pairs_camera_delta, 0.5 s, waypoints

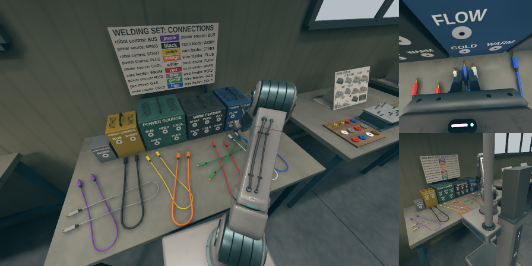R 235 -23 939, -17 32 93, 94 -22 24, 15. Base. Camera 681, 0 -74 -67

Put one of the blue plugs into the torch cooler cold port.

position x=-3 y=-9 z=+17 rotation rx=+0.0 ry=+0.3 rz=+0.4 grip=-15
